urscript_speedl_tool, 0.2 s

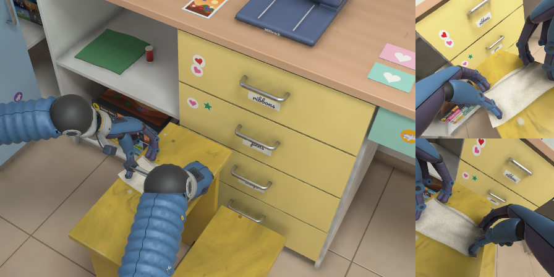R -32 931 666, -16 97 19, 66 -4 75, 47, tips 16 9 145, 23 71 141, 6 72 141, -9 31 68. L -138 931 759, 21 97 -13, -65 4 -76, 57, tips 16 -3 143, 23 -76 142, 6 -76 142, -9 -31 69. Camera 1448, 2 74 67, 100 -3 0

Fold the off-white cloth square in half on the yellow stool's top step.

speedl(in_tool([-0.003, 0.002, 0.002, 0.06, 0.00, 0.02]), a=5) # right
rq_move(185) # right
set_thumb([-0.001, 0.004, -0.001]) # right
set_index([0.001, -0.005, -0.002]) # right
set_middle([0.000, -0.005, -0.002]) # right
set_ring([0.000, 0.003, -0.014]) # right
speedl(in_tool([-0.002, 0.000, 0.003, -0.06, 0.00, -0.01]), a=5) # left
rq_move(128) # left
set_thumb([-0.001, -0.013, 0.002]) # left
set_index([0.000, 0.000, 0.000]) # left
set_middle([0.000, 0.000, 0.000]) # left
set_ring([0.000, 0.000, 0.000]) # left
